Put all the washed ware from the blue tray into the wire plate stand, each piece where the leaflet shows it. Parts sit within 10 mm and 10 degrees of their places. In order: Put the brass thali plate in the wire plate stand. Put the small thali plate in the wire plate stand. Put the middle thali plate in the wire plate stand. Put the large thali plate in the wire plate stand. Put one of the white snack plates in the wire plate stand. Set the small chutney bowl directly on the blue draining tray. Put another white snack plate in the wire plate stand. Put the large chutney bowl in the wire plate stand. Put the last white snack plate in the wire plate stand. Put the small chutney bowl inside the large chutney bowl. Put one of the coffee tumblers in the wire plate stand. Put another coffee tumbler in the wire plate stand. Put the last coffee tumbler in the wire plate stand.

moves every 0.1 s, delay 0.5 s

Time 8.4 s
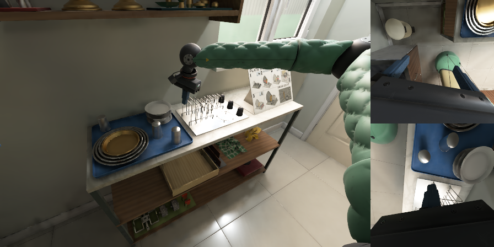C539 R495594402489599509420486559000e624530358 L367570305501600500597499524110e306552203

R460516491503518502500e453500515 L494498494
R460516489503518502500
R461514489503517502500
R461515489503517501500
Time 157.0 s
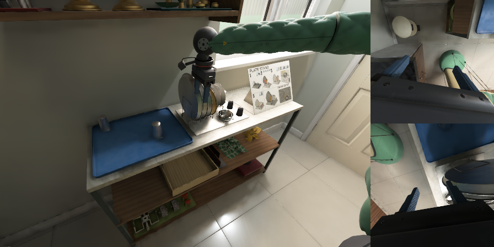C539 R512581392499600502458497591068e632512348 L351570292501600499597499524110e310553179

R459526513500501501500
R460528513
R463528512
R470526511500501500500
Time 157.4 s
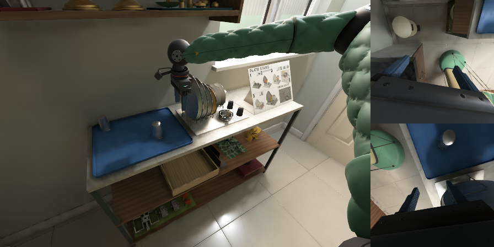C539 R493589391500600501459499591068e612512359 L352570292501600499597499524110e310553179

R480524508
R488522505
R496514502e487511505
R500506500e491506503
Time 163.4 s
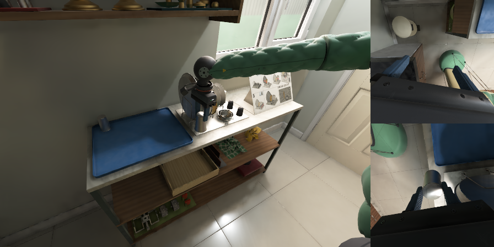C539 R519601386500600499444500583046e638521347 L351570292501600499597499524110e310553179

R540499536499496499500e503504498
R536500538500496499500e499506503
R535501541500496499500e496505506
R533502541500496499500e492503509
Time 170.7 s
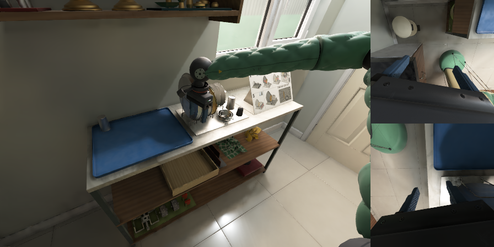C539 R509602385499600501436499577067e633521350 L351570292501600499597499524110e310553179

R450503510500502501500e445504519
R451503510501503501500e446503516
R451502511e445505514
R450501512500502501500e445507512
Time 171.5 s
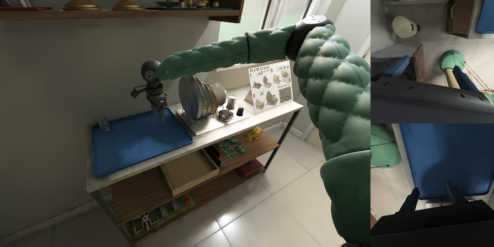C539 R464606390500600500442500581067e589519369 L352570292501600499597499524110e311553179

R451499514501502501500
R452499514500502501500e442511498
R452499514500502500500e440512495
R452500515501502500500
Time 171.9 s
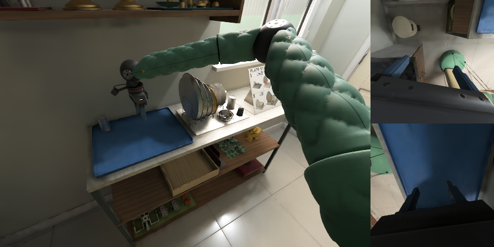C539 R442607396500600499445501583067e567521373 L352570292501600499597499524110e311553179

R454503516501503501500
R455504516
R455505516501502500500
R458505514501502500500
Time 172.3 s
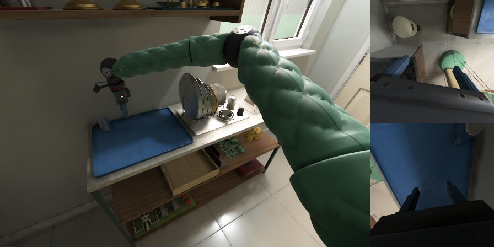C539 R422607401500600499447501585067e545525373 L352570292501600499597499524110e311553179

R463507512
R473509510501501501500
R484511506
R494509503501501500500
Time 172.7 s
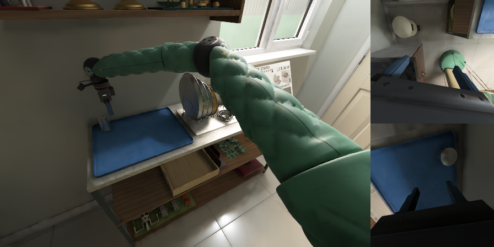C539 R399610409500600499450501587067e522531369 L353570292501600499597499524110e312553179

R500504501
hold
hold
hold
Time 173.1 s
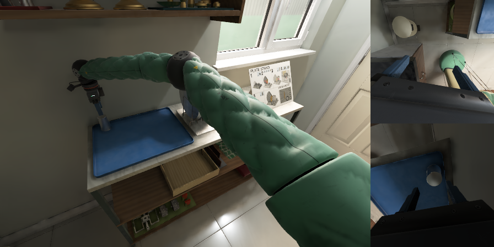C539 R384614414500600499452501588067e502539363 L353570292501600499597499524110e312553180

hold
hold
R502498499
R503497499
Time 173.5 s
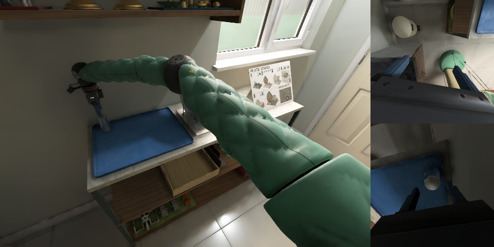C539 R382616415500600500453500588067e498542361 L353570292501600499597499524110e312553180

hold
hold
hold
R501505498
R501512498
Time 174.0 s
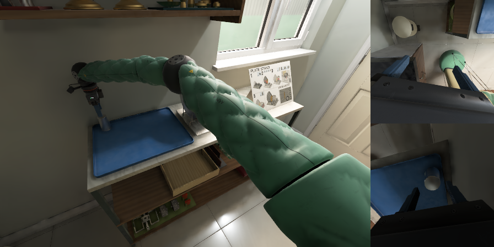C539 R382616415500600500453500588067e498542362 L353570292501600499597499524110e312553180

R501516498
R501516499
R501514499
R502511499
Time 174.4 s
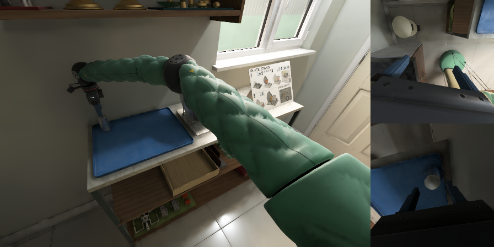C539 R383616415500600500453500588067e499542362 L353570292501600499597499524110e312553180

R502506499
hold
hold
R502498499500500500460
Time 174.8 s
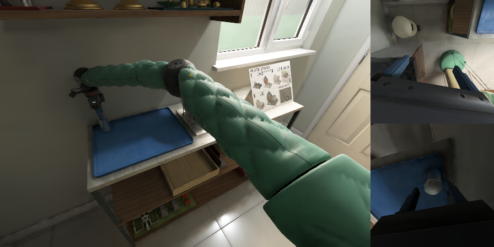C539 R382623414500600500453501588067e498546362 L353570292501600499597499524110e312553180

R502498499500500500460
R502498499500500501460
R502498499500500501460
R502498499500500500460
R501498498500500500490
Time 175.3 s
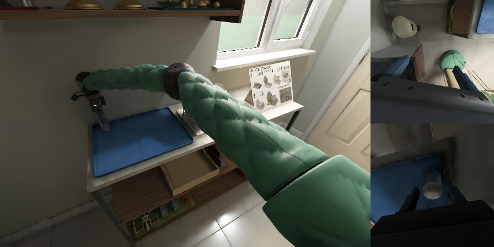C539 R382626414500600500453500588067e498548362 L353570292501600499597499524110e312553180

R501497499500500500490
R501492500500500500490
R501486500
R502481499
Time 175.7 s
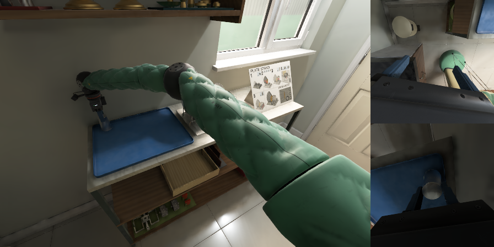C539 R383626415500600500453500588046e499548362 L353570292501600499597499524110e312553180

R502479499
R501481499
R500486498
R501492498
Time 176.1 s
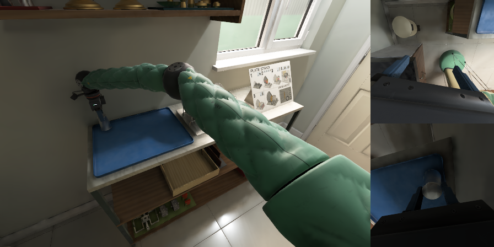C539 R382624415500600499453501588046e498547362 L353570292501600499597499524110e312553180

hold
hold
hold
R509492496
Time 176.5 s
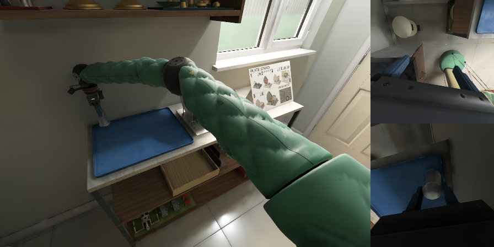C539 R382617415500600499453500588046e498543362 L353570292501600499597499524110e312553180

R519486492e510491505
R532485489500502500500
R543487486500502500500
R550490484500502500500
R551492483500502500500
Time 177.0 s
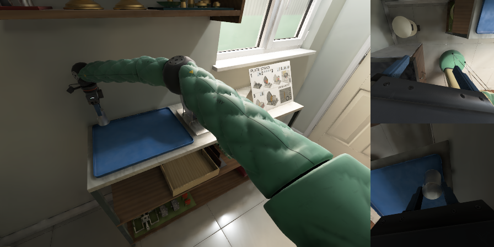C539 R382616414500600499453501588046e498542362 L353570292501600499597499524110e312553180

R553493483499503500500
R553493483499503500500e548488507
R554494483499503500500
R553494483500502500500
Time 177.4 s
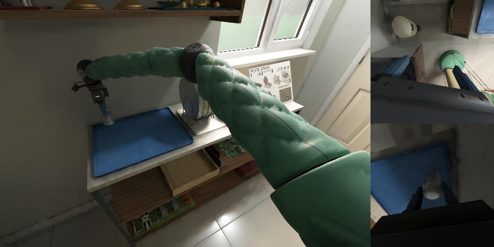C539 R392612411500600500454500589046e515534367 L353570292501600499597499524110e312553180

R553495484500502500500
R553495484499503500500
R552494484499503499500e543492497
R553493485500502499500e543492495
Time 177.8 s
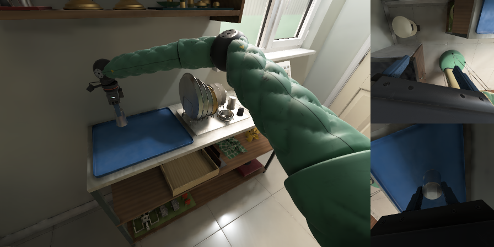C539 R416609404499600501458499591046e539526372 L353570292501600499597499524110e311553179

R552492485500502500500e544494494
R552493485499503500500e545495492
R552492485500503500500
R554493485500503500500
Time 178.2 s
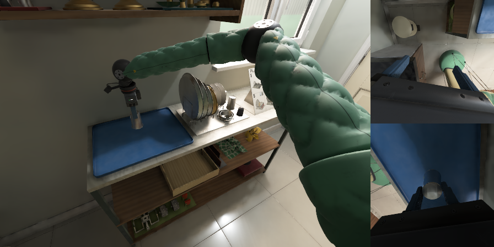C539 R436607398499600501460498592046e562521373 L352570292501600499597499524110e311553179

R554492486500503499500
R553491488500503499500e544498485
R555492488500503500500e546500482
R556493489499503500500e548501479
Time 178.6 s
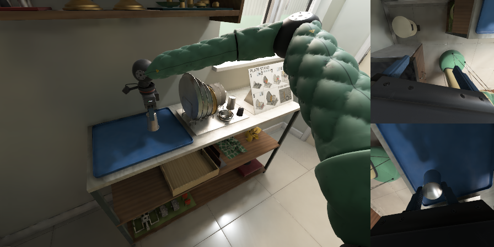C539 R460605391499600501464499593046e583516369 L352570292501600499597499524110e311553179

R558494493499503500500
R557493499500503500500
R555495504500503499500e542509477
R554496509500504499500e538508477
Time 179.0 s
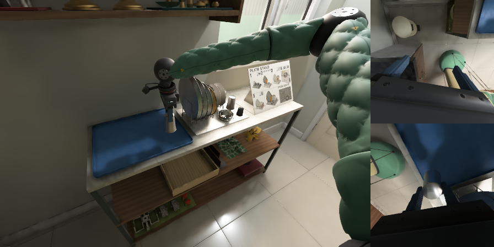C539 R482602386499600502469498595046e605514363 L352570292501600499597499524110e311553179

R551497514500504500500e534510478
R551499519500504500500e531512479
R548501524500503499500e523512484
R545502528500503499500e517511488
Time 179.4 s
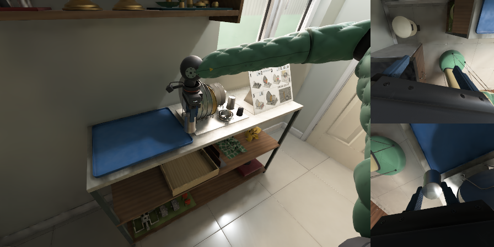C539 R506600383499600502473498596046e628516352 L352570292501600499597499524110e310553179

R545502532500504500500e515511489
R544501534500504500500e512509491
R542500536500503500500e507507495
R541500538500503500500
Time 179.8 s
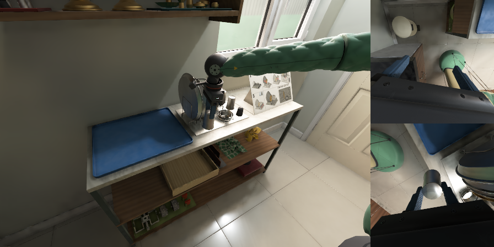C539 R528599390499600501478498598046e645520341 L351570292501600499597499524110e310553179

R539501538500503499500
R538501539500503499500
R536501540501503500500e494502507
R533502540501503500500
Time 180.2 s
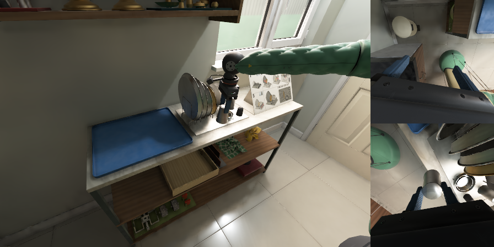C539 R547600404499600501483499599046e653525334 L351570292501600499597499524110e310553179

R533502541500503500500
R532502541500503500500
R529503538
R526505532501502499500
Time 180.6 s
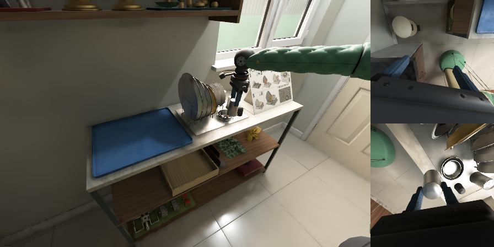C539 R564601421500600500488500599046e655528333 L351570292501600499597499524110e310553179

R520508523e486504515
R512509515e488502512
R505505507
hold
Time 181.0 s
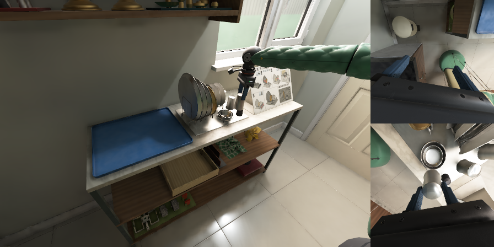C539 R578603439499600499492501600046e652529336 L351570292501600499597499524110e310553179

hold
hold
hold
hold
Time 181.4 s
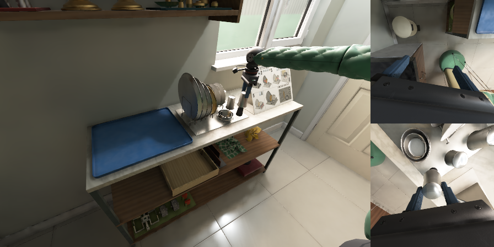C539 R586606450500600500494500600046e649531340 L351570292501600499597499524110e310553178

R500499499
R499499499
hold
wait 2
R501508499
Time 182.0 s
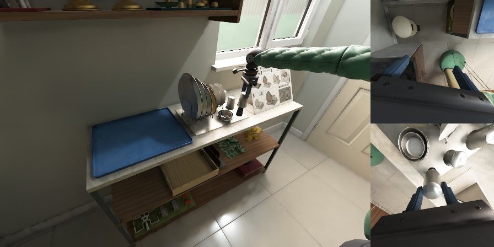C539 R586607450500600500494500600046e648531340 L351570292501600499597499524110e310553179

R501517500
R501523500
R501525500
R501524499
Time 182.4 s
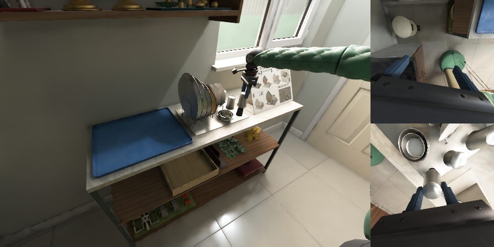C539 R586607450500600500494500600046e648531341 L351570292501600499597499524110e310553179

R501520498
R501516498
R501512499
hold
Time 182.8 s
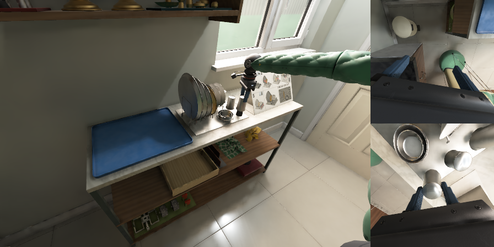C539 R586615451500600500494500600046e648534342 L351570292501600499597499524110e310553179

R500502499
Re494500505
hold
hold
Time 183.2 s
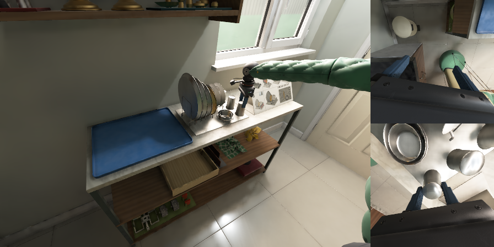C539 R586624451500600500494500600046e648538343 L351570292501600499597499524110e310553178

R501499499
hold
hold
hold
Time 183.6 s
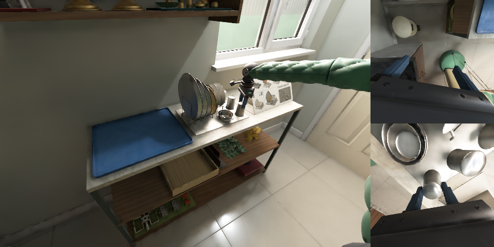C539 R586624451500600500494500600046e647538343 L351570292501600499597499524110e310553179

hold
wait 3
R501498499500500500518
hold
hold
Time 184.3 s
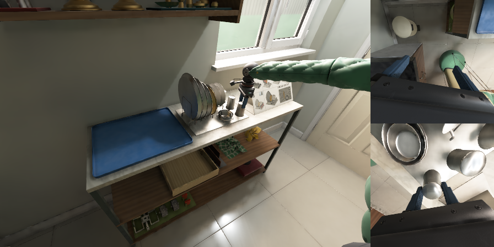C539 R586624451500600500494500600046e647537343 L351570292501600499597499524110e310553179

R500499499
hold
R500493499
R501484499
R501474497
R503465493500501501540
R508462484500501501540
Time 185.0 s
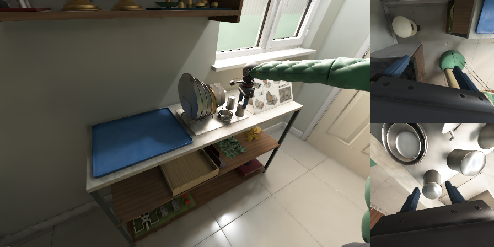C539 R586624451500600500494500600064e647537343 L351570292501600499597499524110e310553179

R515465473500500500540e517490481
R519470467499500500540e521492476
R518474466499500500521
R515481471
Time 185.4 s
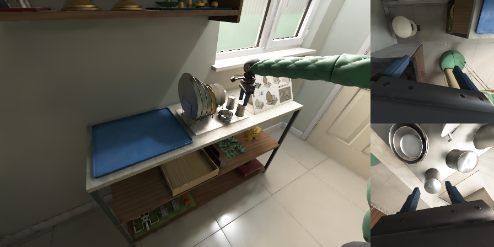C539 R586619450500600500494500600064e648536342 L351570292501600499597499524110e310553178

R512486477
R508492486
R503496493
hold
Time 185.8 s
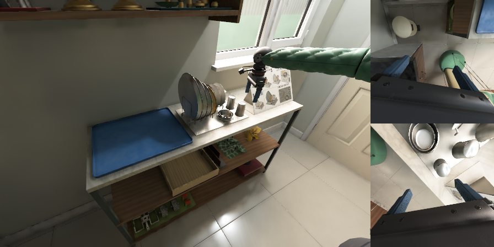C539 R592603439499600500495500600110e657532332 L351570292501600499597499524110e310553179

hold
hold
R501498499
hold
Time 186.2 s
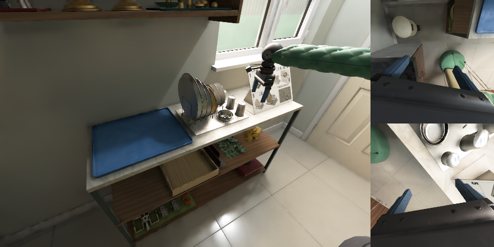C539 R596598431500600500495500600110e664532324 L351570293501600499597499524110e310553179

hold
hold
hold
hold
hold
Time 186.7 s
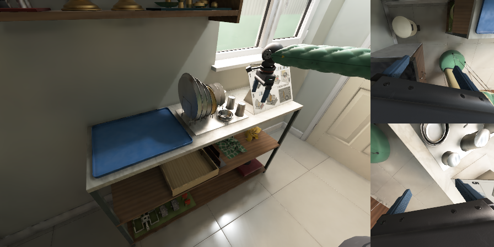C539 R596598431500600499495501600110e664532323 L351570292501600499597499524110e310553179

hold
hold
hold
hold
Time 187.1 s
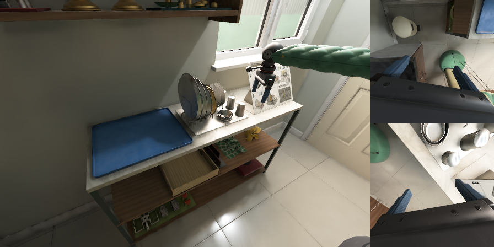C539 R596598431500600499495501600110e664532324 L351570292501600499597499524110e310553179

hold
hold
hold
hold
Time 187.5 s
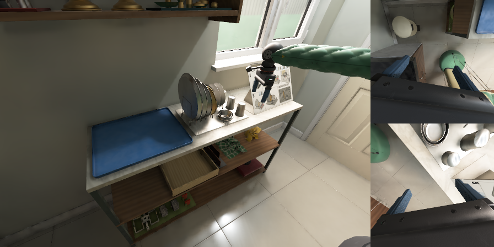C539 R596598431500600499495501600110e664532324 L351570292501600499597499524110e310553179

done
